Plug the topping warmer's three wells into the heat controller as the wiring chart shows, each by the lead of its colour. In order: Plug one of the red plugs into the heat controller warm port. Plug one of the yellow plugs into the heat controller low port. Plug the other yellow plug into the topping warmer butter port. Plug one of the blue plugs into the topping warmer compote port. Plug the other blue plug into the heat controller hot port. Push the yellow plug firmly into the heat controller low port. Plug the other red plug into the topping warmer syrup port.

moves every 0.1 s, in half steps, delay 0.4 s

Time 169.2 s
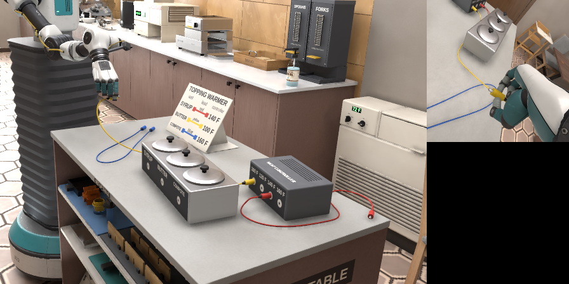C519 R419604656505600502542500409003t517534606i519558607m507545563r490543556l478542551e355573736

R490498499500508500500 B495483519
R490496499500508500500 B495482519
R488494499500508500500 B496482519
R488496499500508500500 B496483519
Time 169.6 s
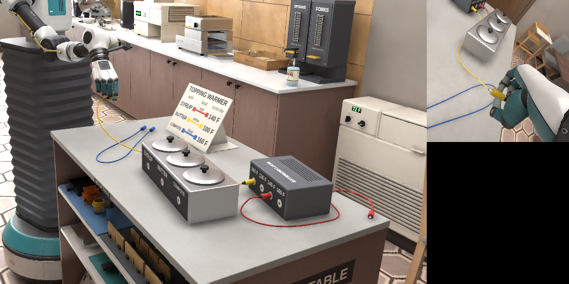C519 R419604656505600501542499409003t517534606i519558607m507545563r490543556l478542551e352574734

R490498497500508500500 B496484519
R492498501500506500500 B496484519
R492494501498506500500 B496484518
R490496501498506500500 B496484517
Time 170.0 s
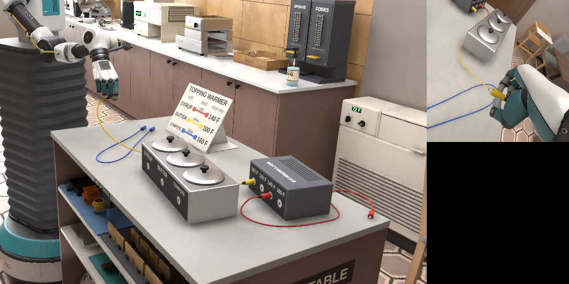C519 R419604656505600502542499409003t517534606i519558607m507545563r490543556l478542551e349574731

R490496501500508500500 B496484517
R490496499500508500500 B496485516
R492496499500506500500 B496486516
R490496501500506500500 B496486515
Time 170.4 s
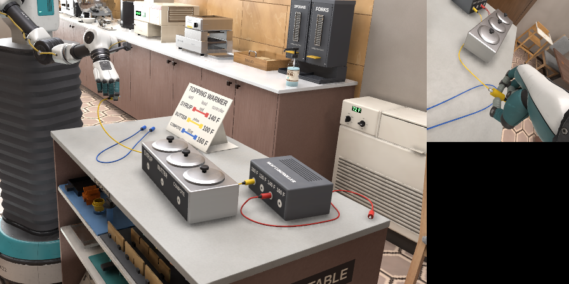C519 R420604657505600501543499409003t517534606i519558607m507545563r490543556l478542551e347575728

R490496501500506500500 B497487515
R492496501500506502500 B497487514
R494496499 B497488513
R494496501500504500500 B497488513
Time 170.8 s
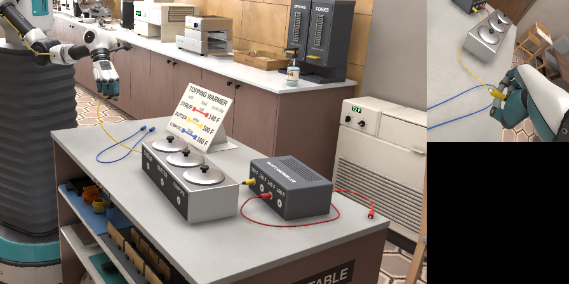C519 R420604657505600501542499409003t517534606i519558607m507545563r490543556l478542551e345576726

R492496501500506500500 B497489512
R492496503500506500500 B497490511
R494496501 B497491510
R494496503500504500500 B498491510
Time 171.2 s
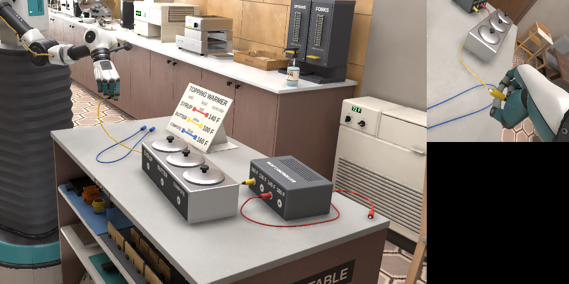C519 R420604657504600502543500410003t517534606i519558607m507545563r490543556l478542551e344576723

R494496501 B498492509
R496496500500504500500 B498493508
R496496500 B498494507
R496494502498502500500 B499495506
